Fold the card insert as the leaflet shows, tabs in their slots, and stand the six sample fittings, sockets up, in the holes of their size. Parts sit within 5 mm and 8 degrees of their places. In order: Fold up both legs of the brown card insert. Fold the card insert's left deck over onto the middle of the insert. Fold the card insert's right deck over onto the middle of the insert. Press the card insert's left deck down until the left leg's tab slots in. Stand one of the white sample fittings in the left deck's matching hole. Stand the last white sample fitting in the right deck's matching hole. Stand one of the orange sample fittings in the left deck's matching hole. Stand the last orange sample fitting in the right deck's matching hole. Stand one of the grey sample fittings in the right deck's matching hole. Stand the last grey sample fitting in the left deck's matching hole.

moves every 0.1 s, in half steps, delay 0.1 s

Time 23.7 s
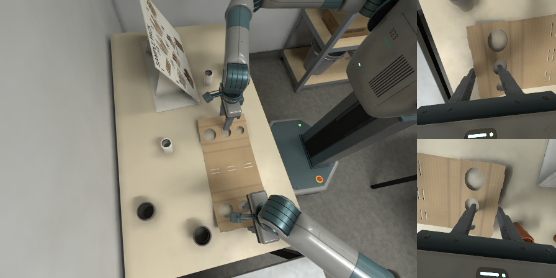C567 R531683345500600498481502598054e546607430 L549683254499600502480498598054e622610209

R509432463480500496491 L495432543520502504492
R510432459472500495500 L495430545528502505500
R510434459466500493460 L493432545535500505460
R510440459468500494460 L493436545530500506460e506486496
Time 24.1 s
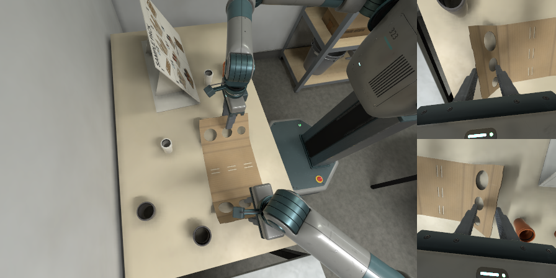C567 R532671339502599487481513597031e546603432 L548670261497599513481487597032e623607208

R509450461476500495484 L494446543522500505484
R507466473 L495464533
hold
L501492509504500501500
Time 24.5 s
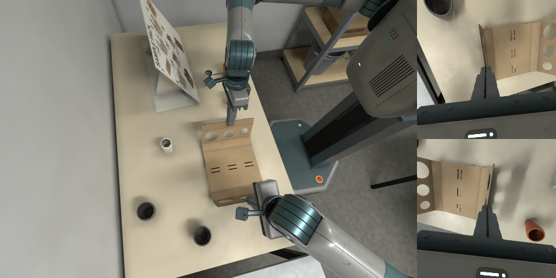C567 R533663333505597475482525595001e546603433 L546663267495597524482475595001e623605208

L501496503502500501500
hold
hold
R505492487 L501492520
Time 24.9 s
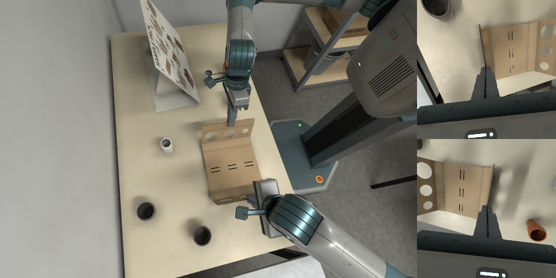C567 R533663332505597475482526595001e546603433 L546662267495597525482474595001e623605208

R509484473 L499486534
R512480464 L497482544
R512482466 L496484542
R510486470 L495488539
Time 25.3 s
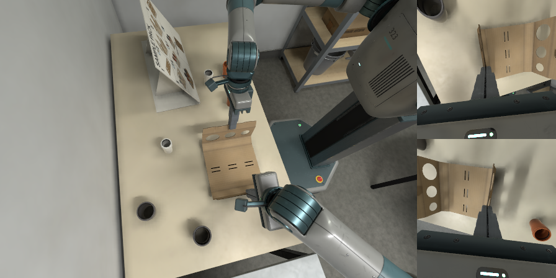C567 R535661327505597475482525595001e545601428 L546660273495597525481475595001e619604209

R507490473 L495492535500500500500
R507494477500500500500 L495494528
R505496483 L497496523497500501500
R503500497502500501500 L501500509
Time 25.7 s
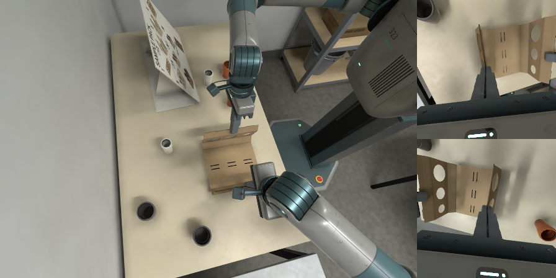C567 R535660323505597476482525595001e545600423 L545659278495597524482475595001e616604211

R500504515 L504504491
R494512541 L509512467500500500500
R489520560500500500500 L513520447498500499500
R488530573502500501500 L514528432
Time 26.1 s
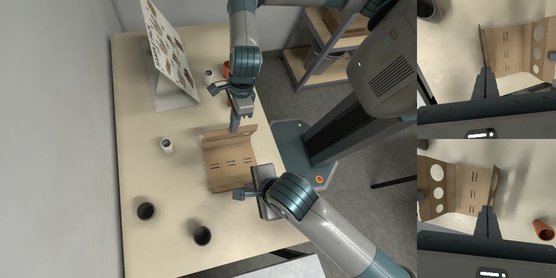C567 R535661326504597477482524595001e545600425 L545661274495597523482476595001e617604211

R487536575e506514561 L516534429496500500500
R490544567506500502500e505516545 L514540432494500500500
R493548555508500501500e504516527 L512544444492498499500
R495554545510500502500 L509550456488500497500
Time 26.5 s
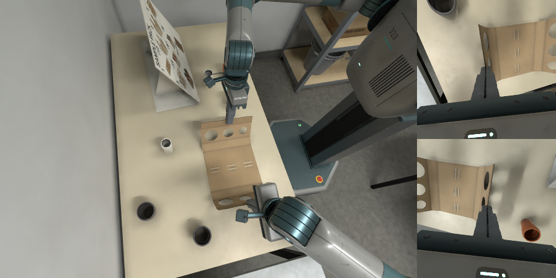C567 R532668339504598479481521596001e546604436 L548668262496598521482479596001e625607207

R495558539512500503500 L508556464486500497500e502512501
R496554531518500503500 L507554473480500496500e489508506
R496546520526500506500 L506548481474498496500
R500538511534500507500 L504540491465498495500
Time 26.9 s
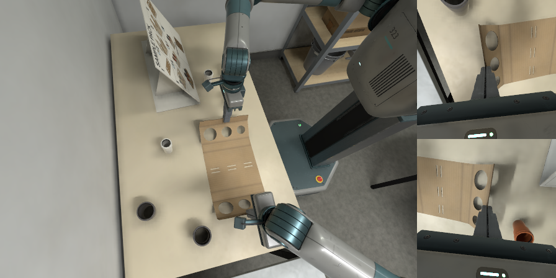C567 R531677344503599486481514597001e546606437 L549676257497599513481487597001e625608207

R500530506542500508500 L501532496460500492500
R501528503544500509500 L502530501456500491500
R502528501544500509500 L501528503454500490500
R502528501544500509500 L503528503456500491500
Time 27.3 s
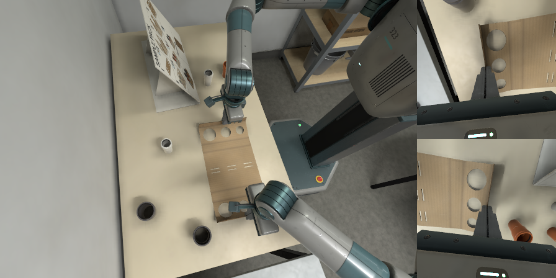C567 R531682345498599510481490598001e545604424 L549682255502599490481511598001e617609211

R502524501542500508500 L502526505458500492500
R502514501530500506500 L503516503470500494500
R501506503
L502502501
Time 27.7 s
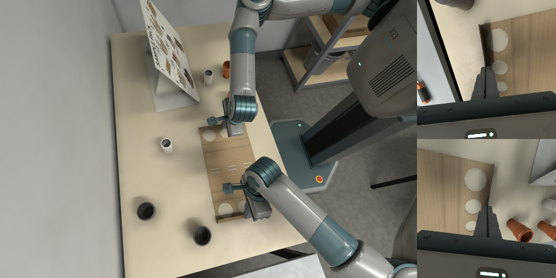C567 R531686344494595532482468593001e547603405 L549686256506594467482533593001e605611219

hold
hold
R502492501487500499500 L500496504512500503500
R504486495475500497519 L501490509526500504519
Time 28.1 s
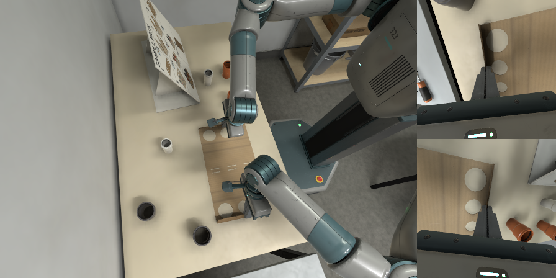C567 R531686344494595531482469593001e546604406 L549686256506595468482532593001e606611219

R504482489467500495500 L498486516534500507500
R507484483465500495524 L498482521534500507540
R506488481468500494500 L497486525532500506523
R507492483473500493527 L499490523528500505529
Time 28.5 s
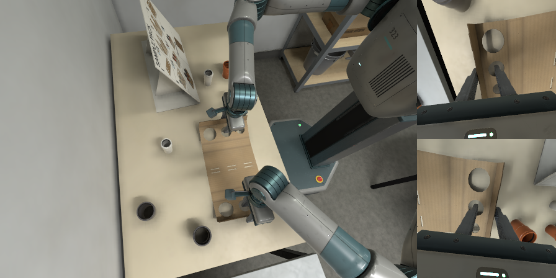C567 R532684342497599515481485597044e545604414 L548684258502599485481516597044e611610215

R513496490480500496500 L505494519522500505500
R524500499488500497504 L519498512512500503505
R538506513494500500500 L537504504
R549512524 L550512499
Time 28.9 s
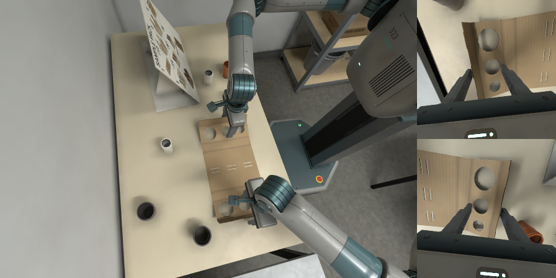C567 R534684340499600504481496598075e545606421 L550684261500600496481504598075e616611212

R538526528502500501500 L543524489496500499500
R519534527508500501500 L528534485492500499500
R506530517516500502500 L513528488484500496500
R501518507525500503493 L504518495476500495493
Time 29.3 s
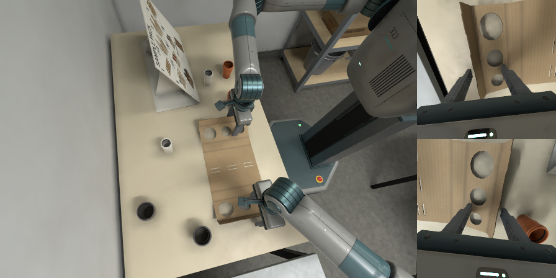C567 R540688344498600506481494598075e546608425 L556688259501600493481507598075e621612210

R504504495530500506500 L501504507470500494500
R504496489536500508483 L500496517464500494486e426496545
R506494481534500507500 L497494523466500493500e424496549
R505492478528500505489 L496492526473500493488
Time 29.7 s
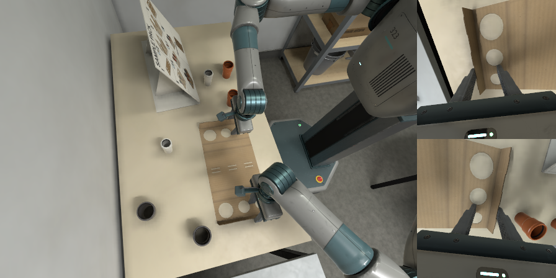C567 R540689344495597523482476595052e546607413 L556689260504597476481524595053e613613214

R505498476516500502500 L497498529483500495500
R504504484508500501486 L500504522492500499487
R504510489496500500500 L501510518504500501500
R503510493487500499493 L502512512512500503493
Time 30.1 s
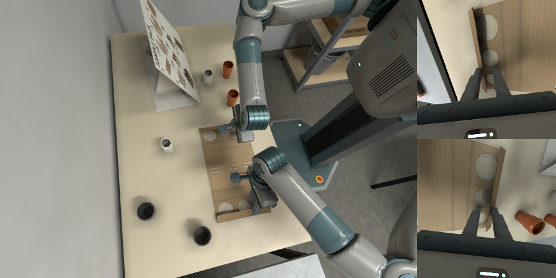C567 R540689341494594533482466592027e547606401 L555689263506594466482534592028e604612220

R505512493477500497500 L500512511522500505500
R503510497472500495500 L500512506528500505500
R503510497463500491500 L500510504538500507500
R503510497458500492500 L500510504542500508500
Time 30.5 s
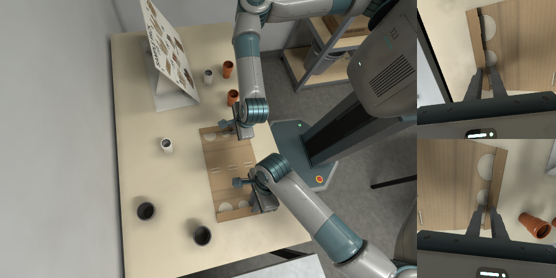C567 R540690340495597522482477596020e547607406 L555690263504597477481523595020e608613217

R503506497466500493500 L500506504532500506500
R503504499
hold
L501502503504500501500
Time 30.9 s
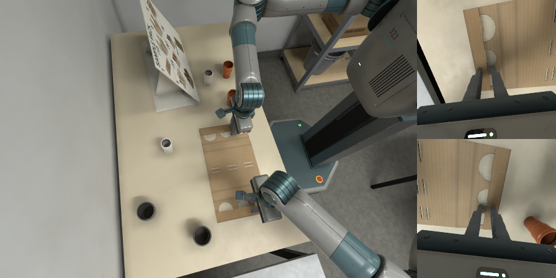C567 R540690339499600506481494598022e546610419 L555690264501600494481507598022e617614212

hold
hold
hold
R501490503510500502500 L502492501490500498500
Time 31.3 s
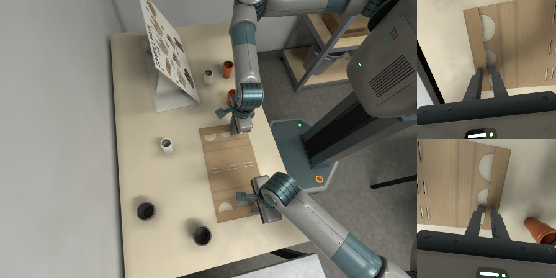C567 R540690339499600506481494598022e546610419 L555690264501600495481506598022e618614211

R500478504518500503521 L503480499480500496521
R499464508512500503500 L504466495486500497500
R500458511498500499540 L502456494500500500540
R500446511484500498525 L504444495516500504525
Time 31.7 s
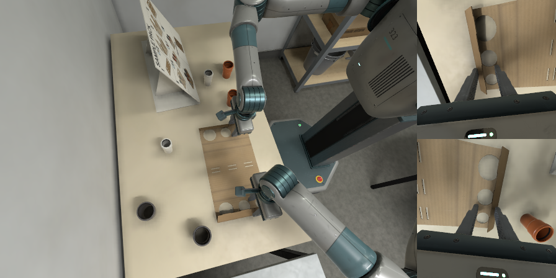C567 R540686340498599512481488598063e545606416 L556686262502599488481512597067e615612212

R503434510475500497513 L504434500524500505509
R502418505470500494500 L504420501530500506500
R504412501468500494500 L502414501532500506500
R503426486468500494500 L502428490532500506500
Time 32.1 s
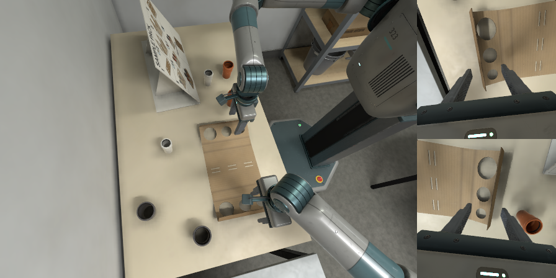C567 R540676341500600499481501598076e545603425 L556676262499600501481499598076e621608209

R508452469470500494480 L505452478532500506481
R512480449474500494500 L506474470530500506500
R515500435476500495476 L507490466528500505461
R517532427478500495500 L508502469524500505500
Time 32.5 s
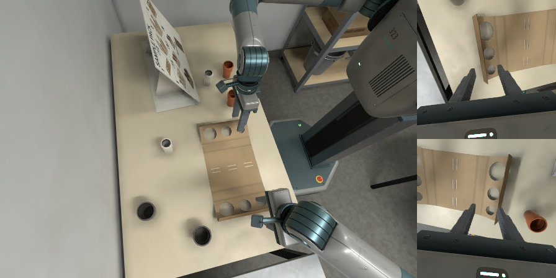C567 R541668335503598482482518597041e546603432 L556668259496598519481480596042e632606204

R515560424478500495480 L508512471522500505480
R517586427480500496500 L507520477520500504500
R515594435482500497485 L506524479518500503485
R513584451487500499500 L504526484516500504500
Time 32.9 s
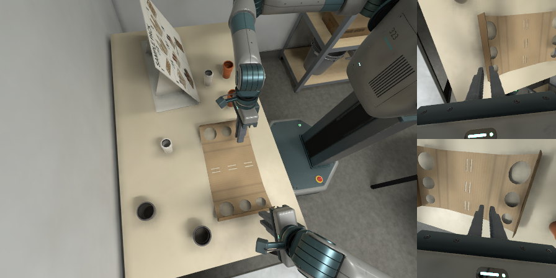C567 R544679322506595471482530594000e546612428 L557671253494595532482467593000e640607201

R508564469491500501500 L503526486511500504500
R505542483 L503526493509500504500
R504526491 L503526497
L503518499504500500500
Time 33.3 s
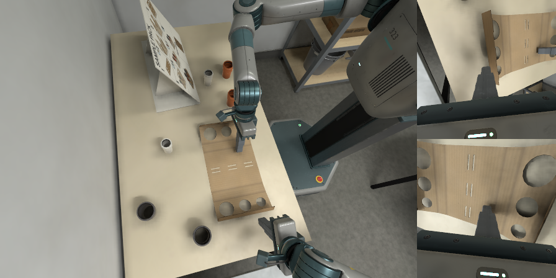C567 R545690316507594466482534592000e548623424 L558676251492592539483460590000e645609200

R500504500
hold
hold
L503530514502500501500
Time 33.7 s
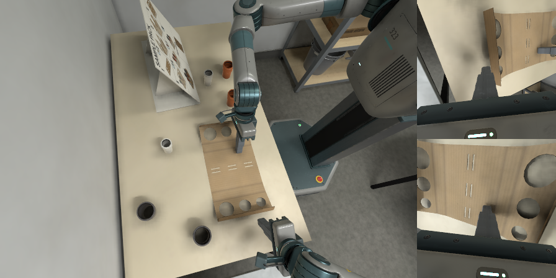C567 R545690316506594466482535592000e548623424 L558677251492591540483459590000e645610200

L503556525e490514504
L502566531502500501500e487518506
L499552530e484518507
L498530527
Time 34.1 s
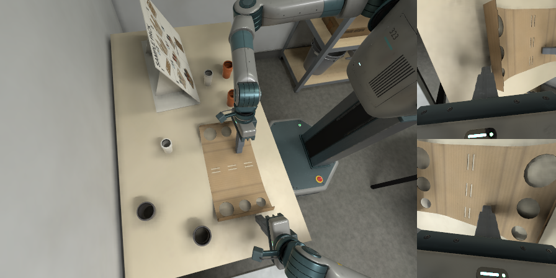C567 R545690316506594466482535592000e548623424 L558687255492591541483458589000e643612201

L497508523
L498482521
L497460523
L495448528498500499500
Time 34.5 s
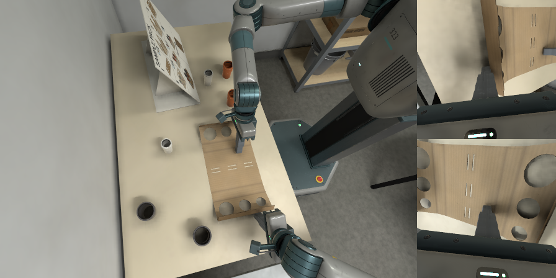C567 R545690316506594466482534592000e548623424 L557687257492591541483458589000e642613201

L496444531494500500520
L495446535490500498500
L493454538486500497540
L491468550488500497532
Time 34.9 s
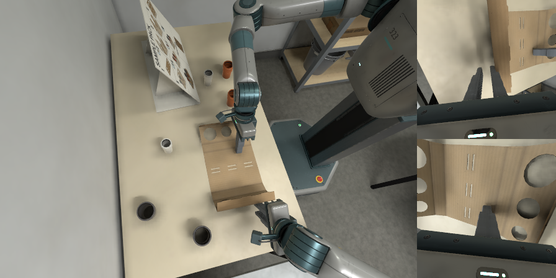C567 R545690316506594466482535592000e548623424 L556677263493593536482463591043e638610202

L489484560
L488496568
L489506571
L489516569
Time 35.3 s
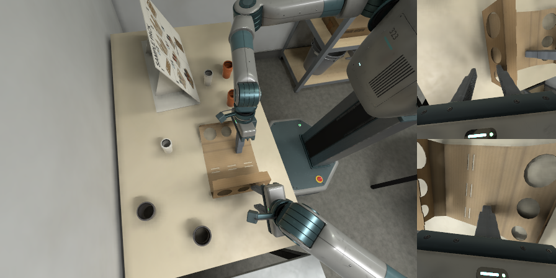C567 R545690316506594466482535592000e548623424 L554676272493594533482466592052e632611204

L492526562e457514521
L493532549496500499500
R501498503 L496532537494500500500
R498476510498500499500 L498530527494500500500
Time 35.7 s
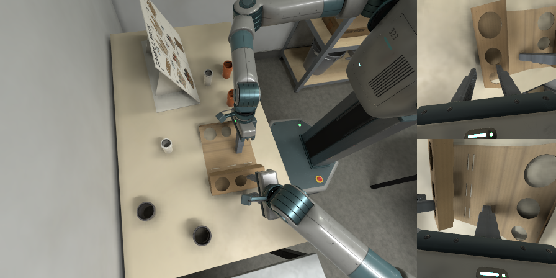C567 R545690316506594466482535592000e548623424 L553680281493594532482467593052e625613207

R496446520496500499500 L500528517
R492418542496500500500 L501520509
R488406566496500500500
R485418591
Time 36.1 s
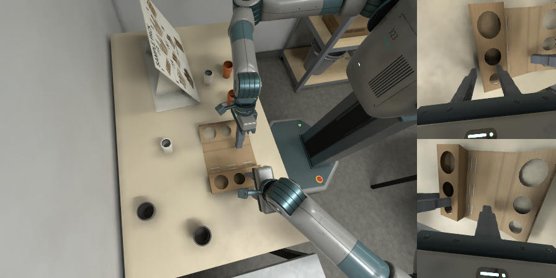C567 R544679322506593464482537591000e547617431 L552684284493595531482468593052e622615209

R482440609496498499500e510466608
R480468624496498499500e521484619
R480490630496500499500e530498622
R483520616494500498500e536514614
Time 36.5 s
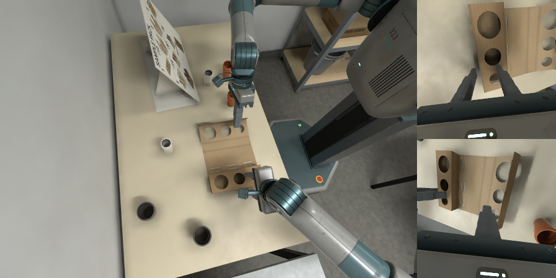C567 R540672338507592462482538590000e549613445 L552684284493595531482468593052e622615209

R485540591494500498500 L501502503
R490538556
hold
hold
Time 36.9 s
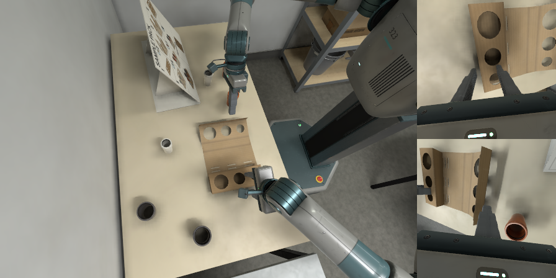C567 R538677352507591459482541589000e554616461 L552684284493595531481468593052e622615209

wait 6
R502500501
hold
hold
R506528491498500499500
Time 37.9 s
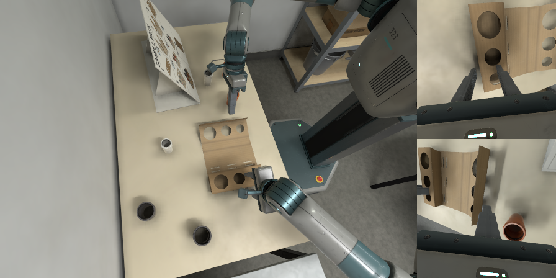C567 R538678353508591460482541589000e555617462 L552684284493595531482468593052e622615209

R507552483496500499500
R509562478
R507548477
R507522477
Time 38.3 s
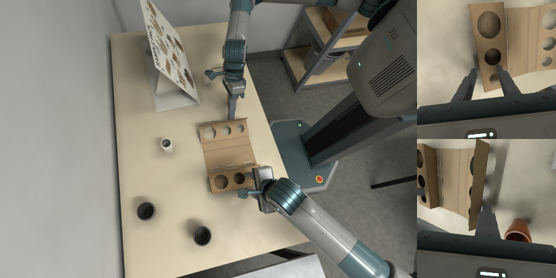C567 R539687349509591458483542589000e555622460 L552684284493595531482468593052e622615209

R506496479
R506472479
R508454475
R508446471504500501500
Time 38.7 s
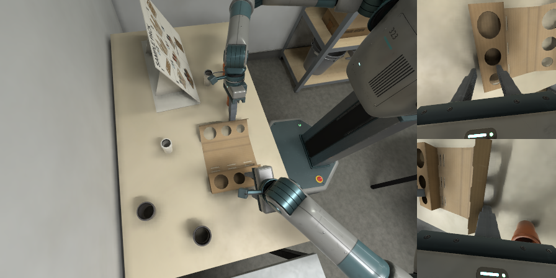C567 R540685346508591458483542589000e554622458 L552684284493595531482468593052e622615209

R506444468509500504531
R509454461514500503500
R509466450514500503540
R512482438510500502519
